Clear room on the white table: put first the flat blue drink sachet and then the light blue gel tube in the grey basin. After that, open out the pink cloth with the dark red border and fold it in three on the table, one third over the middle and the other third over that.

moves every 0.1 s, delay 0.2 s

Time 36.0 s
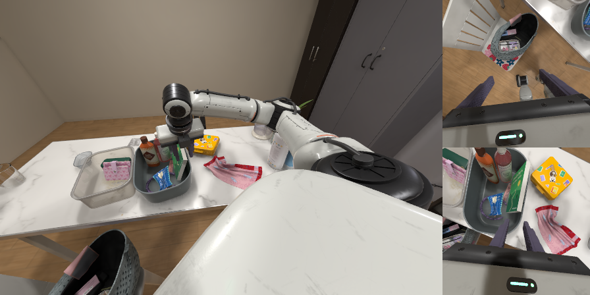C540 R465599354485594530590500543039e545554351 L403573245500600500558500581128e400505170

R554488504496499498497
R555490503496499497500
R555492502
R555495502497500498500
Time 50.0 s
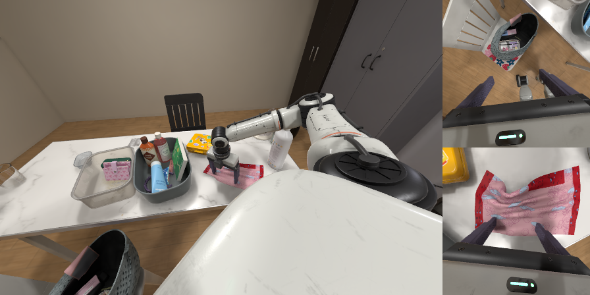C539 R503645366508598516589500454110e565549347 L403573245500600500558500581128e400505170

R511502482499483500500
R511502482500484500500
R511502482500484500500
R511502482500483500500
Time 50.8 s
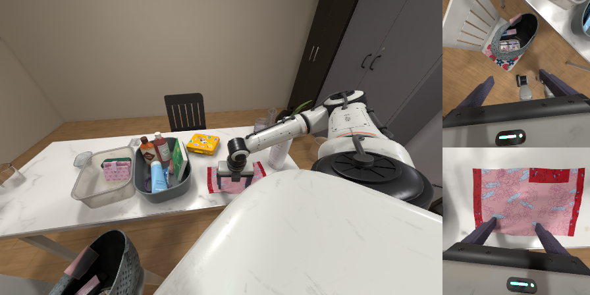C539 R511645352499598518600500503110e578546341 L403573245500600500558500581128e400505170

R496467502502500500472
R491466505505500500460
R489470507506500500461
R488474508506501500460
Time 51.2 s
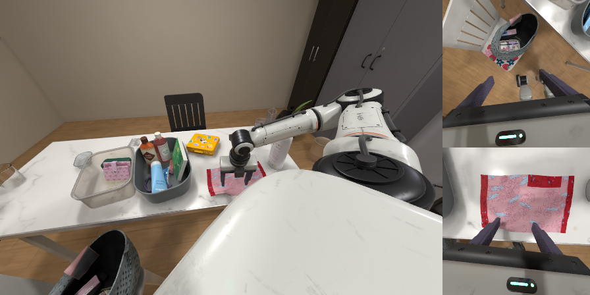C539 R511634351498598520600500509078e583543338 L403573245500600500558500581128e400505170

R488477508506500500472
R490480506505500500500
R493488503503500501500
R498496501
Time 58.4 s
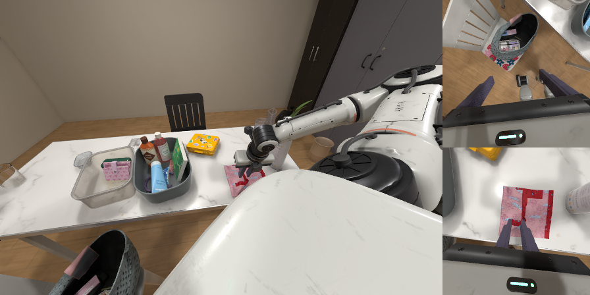C539 R521627355492594532599503516024e595529326 L403573245500600500558500581128e400505170

R500501500500500500500
R500501500
hold
R494506504497500500493
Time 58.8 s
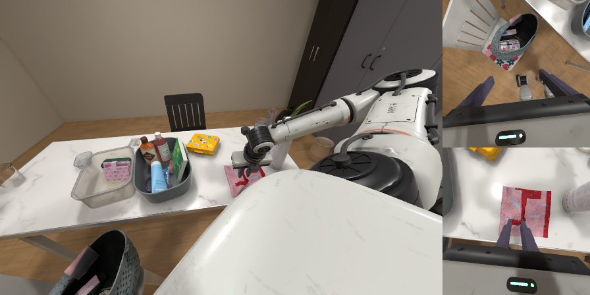C540 R521627355495594534599500515024e593531329 L403573245500600500558500581128e400505170

R483516513493500499500
R476525519490500498500
R475530519489500498500
R483529512492500499493
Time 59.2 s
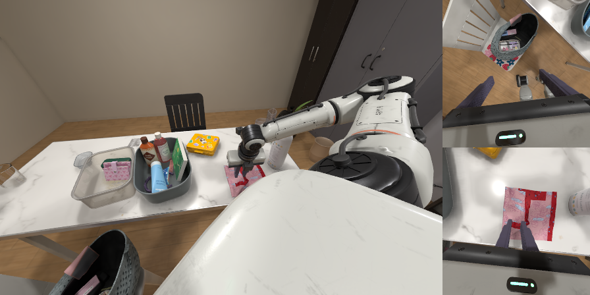C539 R516632358496596527599500515018e589535333 L403573245500600500558500581128e400505170

R496525502
R509517493500500501496
R517506486
R522501482500500500497
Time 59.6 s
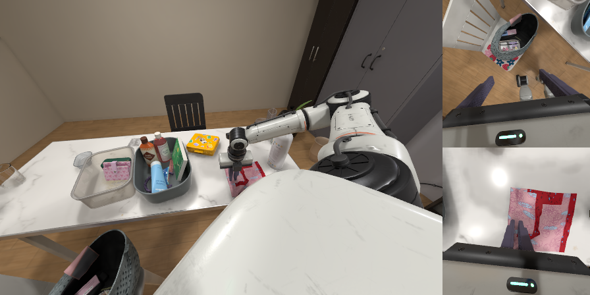C540 R511644362498599517599500515002e580545340 L403573245500600500558500581128e400505170

R522500481
R523500481500500500500
R523500482
R522495482e515484485
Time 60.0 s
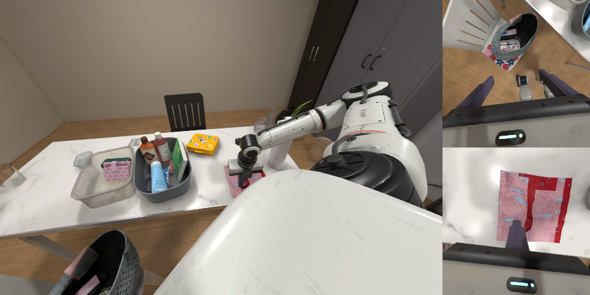C540 R521644354498598517599500515000e585539336 L403573245500600500558500581128e400505170

R521488483
R515478494501500500510
R508468513502500500500
R501468528503500500522
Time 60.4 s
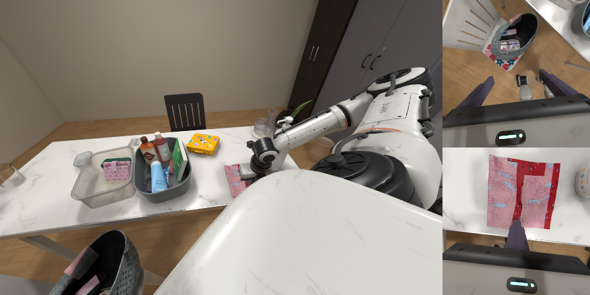C540 R530640347497598518599500515000e592531329 L403573245500600500558500581128e400505170

R498476534504500501500
R497486528504500501500
R498495513
R499499503
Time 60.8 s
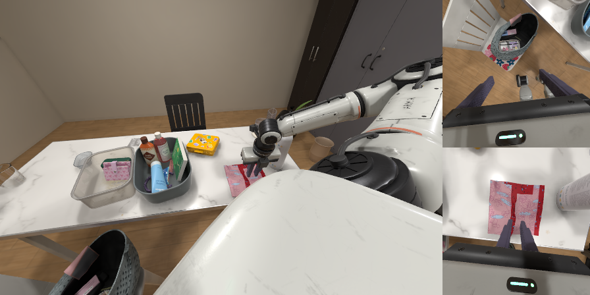C540 R531628359496597523599500515022e596525324 L403573245500600500558500581128e400505170

hold
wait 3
R509504509505500500500
R519509520510499501500
R525510526513498502500
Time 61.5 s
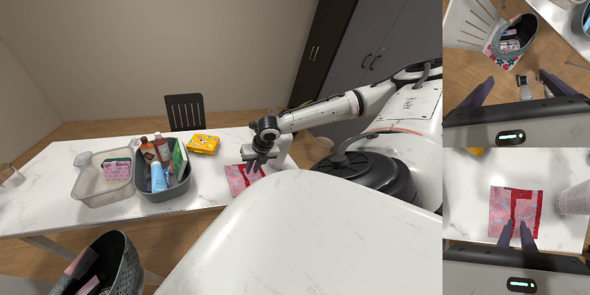C540 R530628361496597524599500515022e596526324 L403573245500600500558500581128e400505170

R526510527515498503500
R526511527515499503500
R524513525514499502500e509510492
R516517516510498501500
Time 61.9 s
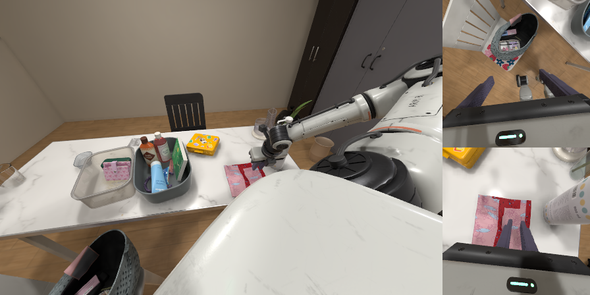C540 R540632371493591542598500517022e598522320 L403573245500600500558500581128e400505170

R507520508505499501500
R503520504502500500500
R501518501
R501511500
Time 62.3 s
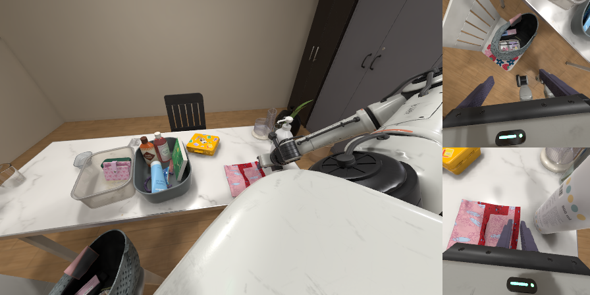C540 R547639379489583554598500519022e600528319 L403573245500600500558500581128e400505170

hold
hold
R500502500500500500493
hold
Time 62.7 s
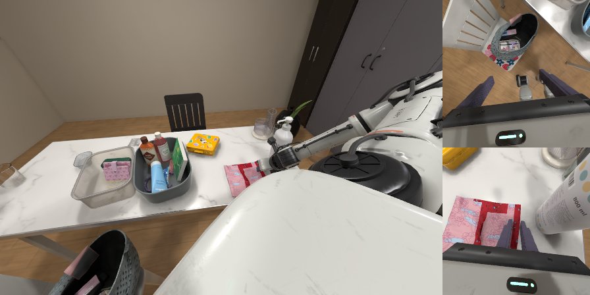C539 R548644379489583555598500519022e599531322 L403573245500600500558500581128e400505170

hold
hold
R500502499499500500494
hold
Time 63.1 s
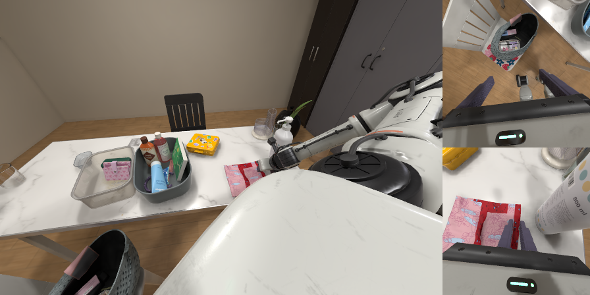C539 R548644379489582555598500519015e599531322 L403573245500600500558500581128e400505170

R500502499499500500497
hold
R500502499499500500497
hold
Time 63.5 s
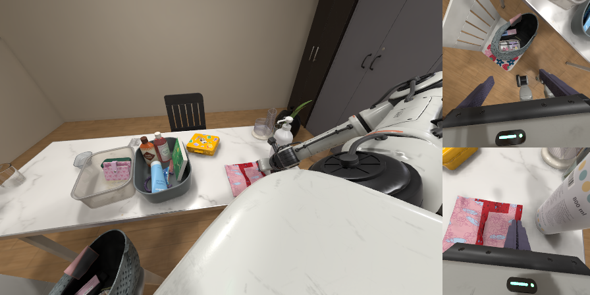C539 R548644379489583555598500519002e599531322 L403573245500600500558500581128e400505170

hold
hold
R498496499501500493500
R496490499502500486500
R495487499503500483500
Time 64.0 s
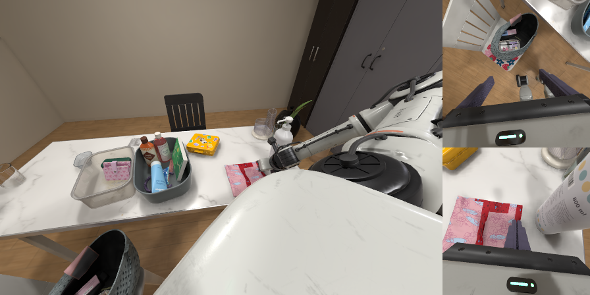C539 R548644379489583555598500519002e599531321 L403573245500600500558500581128e400505170

R495487499503500482500
R494487499503500482500
R492488499503500483500
R489488499504500483500
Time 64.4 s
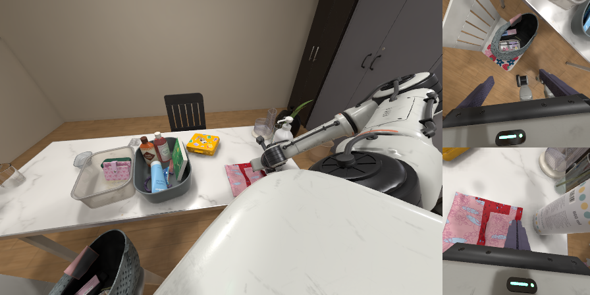C539 R546639379508581559595476519002e594534328 L403573245500600500558500581128e400505170

R487488498504501483500
R485488497503501483500
R482488497503500483500
R477489496503500483500
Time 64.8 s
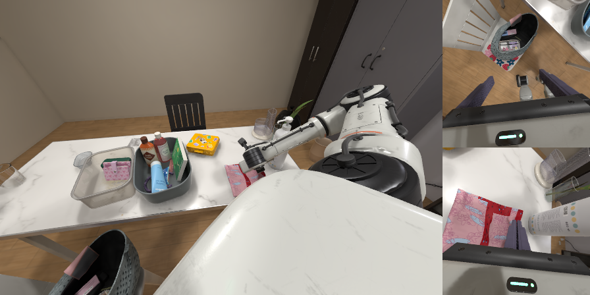C540 R541634378529573563586452517002e584542337 L403573245500600500558500581128e400505170

R470490495503500484500
R463495493
R458500492501500500500
R458509492500500507500e469511506
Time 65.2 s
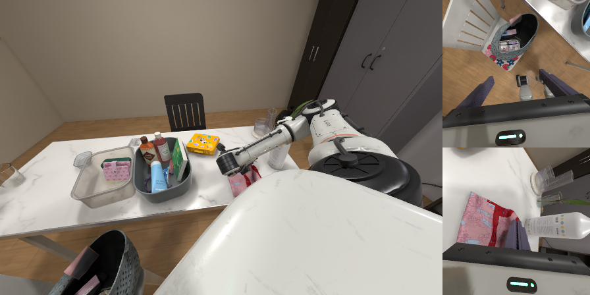C540 R530629376545561565571431515002e566555346 L403573245500600500558500581128e400505170

R460518493498500512500
R469526495497500514500
R480528496497500513522
R490518498
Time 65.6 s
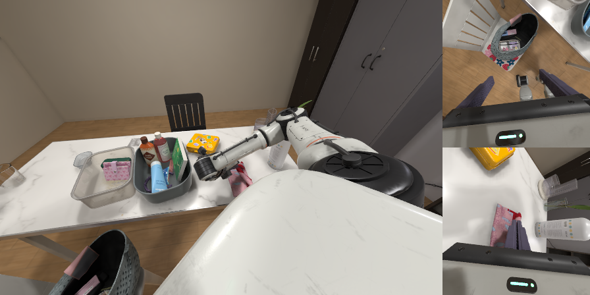C540 R512632372541564565576437514002e551561348 L403573245500600500558500581128e400505170

R497506500500499503500
hold
hold
hold
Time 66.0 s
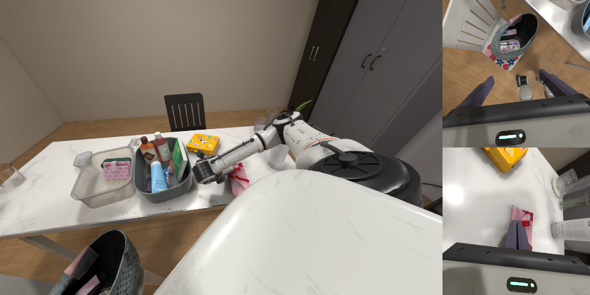C540 R506640371533570563583447516009e551564348 L403573245500600500558500581128e400505170

R499498499
R493487496498500502500
R486476493497501504505
R489476487494502508500
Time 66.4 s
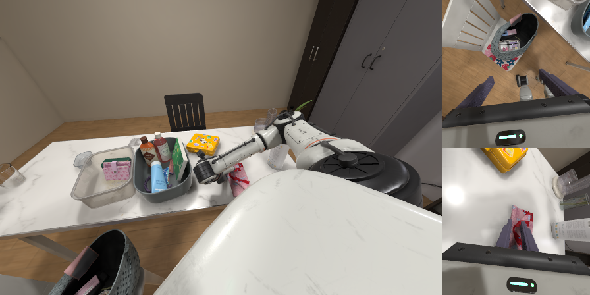C540 R506640371532570563583447516024e551563348 L403573245500600500558500581128e400505170

R493481482491502513509
R496484480490502515500
R496484479490502515513
R495485479490502515500
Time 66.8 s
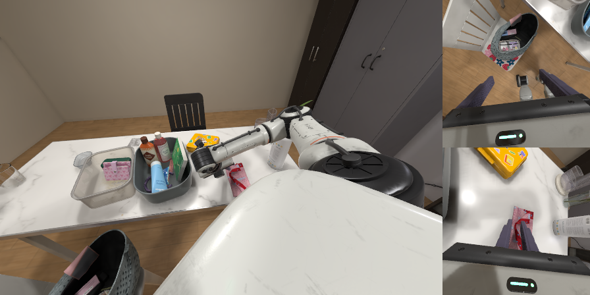C540 R502630365524579556590460519024e556558348 L403573245500600500558500581128e400505170

R496485480490503516503
R496485480490503515500
R496486481490502513500
R497491489494501508500
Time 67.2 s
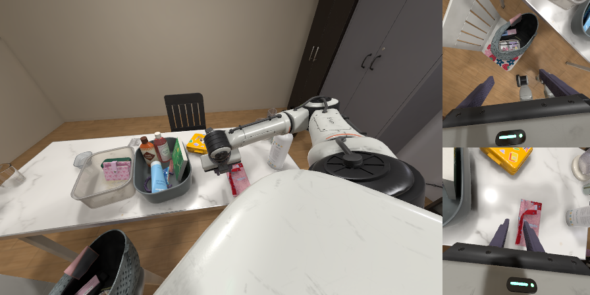C540 R500624357508589544596482520040e569550345 L403573245500600500558500581128e400505170

R499497497498500503500
hold
hold
R512508510499501500493
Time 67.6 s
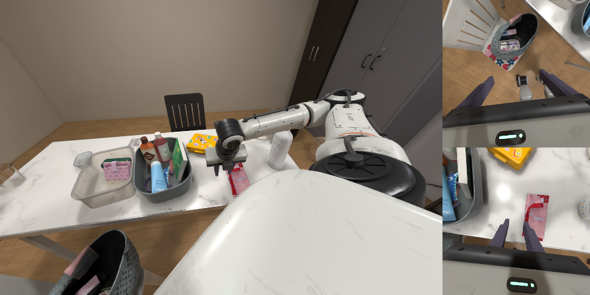C539 R499619351494594534598500519040e576545342 L403573245500600500558500581128e400505170

R524517520497501499500
R531522527496501499500
R533524530496501500493
R535525531496502500493
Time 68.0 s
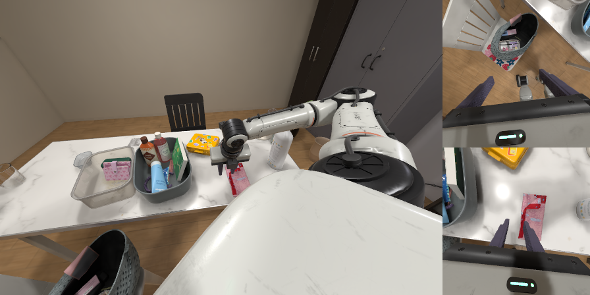C539 R504623355495595532598500518037e581543339 L403573245500600500558500581128e400505170

R534525530496502499493
R526527523497501499493
R517527516498500500493
R502520514500500500493
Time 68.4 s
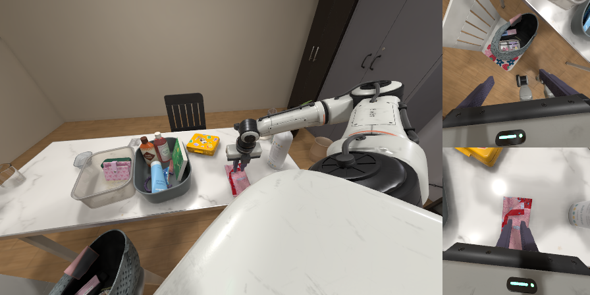C539 R519634369496597525599500516023e587538334 L403573245500600500558500581128e400505170

R489512514500501500494
R481505516500500500496
R479501518501500500497
R479500518501500500497
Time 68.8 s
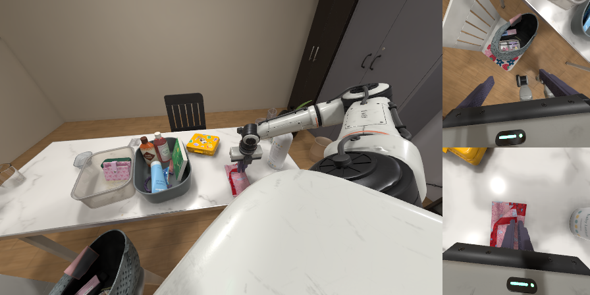C540 R521643376496597523599500515010e584541337 L403573245500600500558500581128e400505170

R478499519
R478499520
R479495518500500500507
R482480511
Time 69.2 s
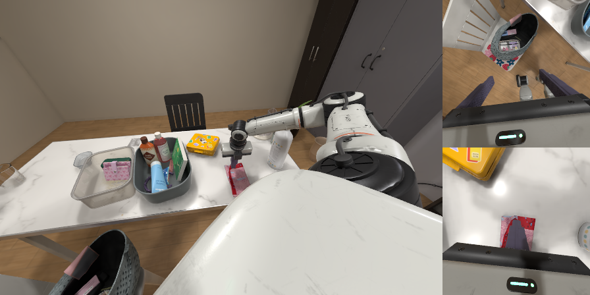C540 R511643384496597524599500515000e577547342 L403573245500600500558500581128e400505170

R484463502501500500522
R484460484
R484464469501499500537
R484466463
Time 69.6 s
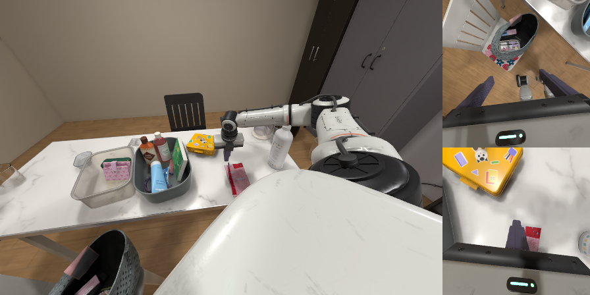C540 R502635389496597524599500515003e572549344 L403573245500600500558500581128e400505170

R484467462501499500518e498494502
R483468461501499500500e494495504
R483468462501499500511
R486473467500499500500
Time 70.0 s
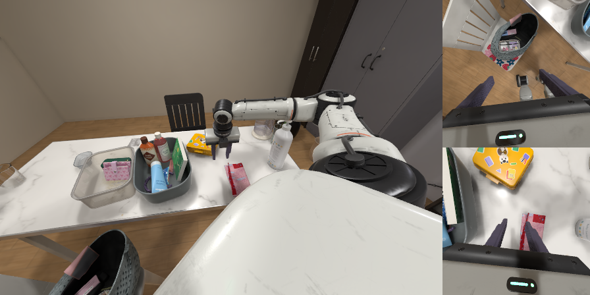C540 R495619374495596526599500517059e572547344 L403574245500600500558500581128e400505170

R490479474500499500500
R494489485
hold
R500500500
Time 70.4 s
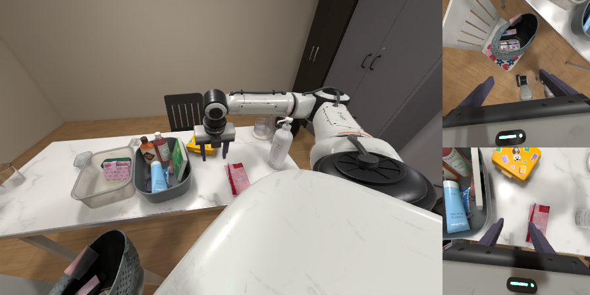C540 R490606359495596527598500518070e568546346 L403573245500600500558500581128e400505170

hold
hold
hold
hold
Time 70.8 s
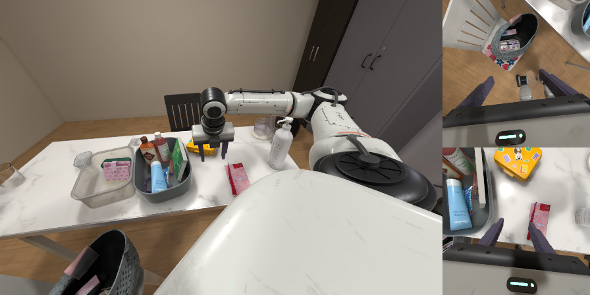C540 R489605358495596527598500518070e567546346 L403573245500600500558500581128e400505170

hold
hold
hold
hold
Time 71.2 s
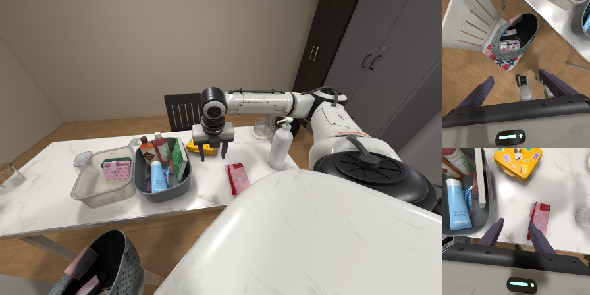C540 R489605358495596527598500518070e567546346 L403573245500600500558500581128e400505170

hold
hold
hold
hold
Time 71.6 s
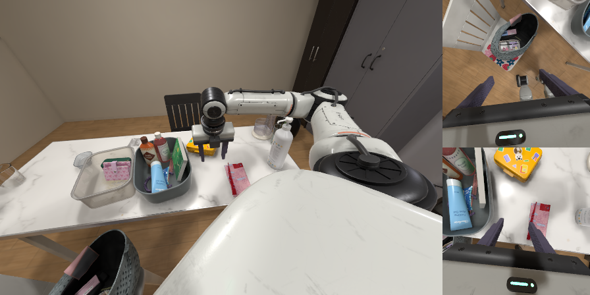C540 R489605358495596527598500518070e567546346 L403573245500600500558500581128e400505170

done
